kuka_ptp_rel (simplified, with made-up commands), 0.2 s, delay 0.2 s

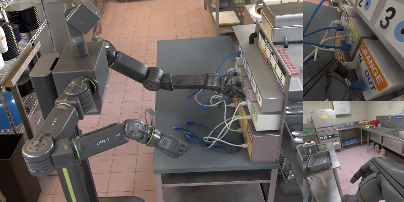R joints 94 106 -94 134 58 -42 97, 445 -364 361, 45 54 -71, 77 -64 0, 15, tips 12 20 105, 13 59 106, 5 36 62, -8 33 55, -18 32 50. L joints 49 2 -26 54 -18 -70 138, 744 176 196, 77 -21 -60, -2 -95 31, 4, tips 12 -28 104, 13 -51 106, 6 -38 52, -9 -36 47, -18 -36 42. Torso joints 813. Base. Camera 439 -1301 1178, -8 83 -55, 100 3 -9

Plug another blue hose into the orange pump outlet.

R: PTP_REL {A1 0.04, A2 0.45, A3 0.10, A4 0.39, A5 0.08, A6 -0.01, A7 -0.10}
R: GRIP(14.9)
L: PTP_REL {A1 -1.02, A2 0.47, A3 0.12, A4 2.24, A5 0.02, A6 -0.97, A7 -0.33}
L: GRIP(0.0)
